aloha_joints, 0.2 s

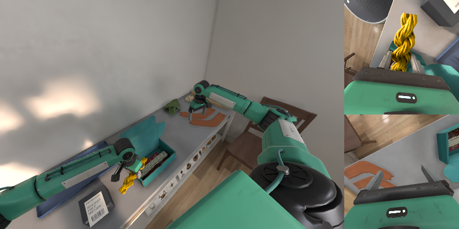R joints 52 67 -48 91 76 -96 18, 572 -520 253, 0 0 -100, 0 100 0, 110. L joints 68 15 -91 99 68 -88 29, 485 -36 139, 0 1 -100, 84 55 0, 53. Torso joints 740. Base. Camera 129 -48 763, 67 -41 -62, -53 -85 0
[1.188, 0.255, -1.585, 1.735, 1.187, -1.528, 0.499, 0.48, 0.912, 1.173, -0.840, 1.590, 1.330, -1.682, 0.311, 1.00, 0.740, 0.000, 0.000, 0.000]

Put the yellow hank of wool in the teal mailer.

[1.199, 0.130, -1.585, 1.595, 1.199, -1.515, 0.360, 0.39, 0.912, 1.174, -0.840, 1.590, 1.331, -1.682, 0.311, 1.00, 0.740, 0.000, 0.000, 0.000]
